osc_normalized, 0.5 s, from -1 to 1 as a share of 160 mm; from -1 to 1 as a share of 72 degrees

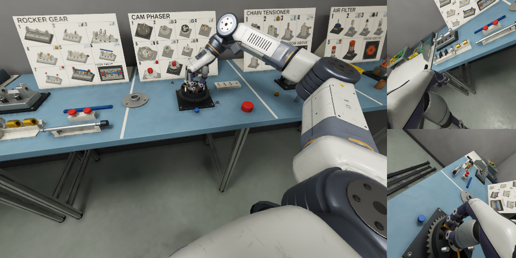R 568 -315 74, 3 6 -100, 24 97 6, 1, tips 15 37 124, 24 54 125, 7 53 125, -10 43 56, -22 42 51. L 399 400 164, 0 0 -100, -100 0 0, 96, tips 15 12 123, 21 -106 124, 4 -106 125, -13 -107 122, -28 -104 102. Base. Head -31 46. Camera 119 -41 382, 60 -35 -72, -51 -86 0

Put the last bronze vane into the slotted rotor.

[0.000, 0.000, 0.000, 0.000, 0.000, 0.000, 0.53, 0.000, -0.090, 0.009, 0.005, 0.079, 0.007, 0.006, 0.112, 0.003, 0.001, -0.008, 0.026, -0.002, -0.006, 0.019, 0.000, 0.000, 0.000, 0.000, 0.000, 0.000, -1.00, 0.000, 0.000, 0.000, 0.000, 0.000, 0.000, 0.000, 0.000, 0.000, 0.000, 0.000, 0.000, 0.000, 0.000, 0.000, 0.000, 0.000, 0.000, 0.000, 0.000]
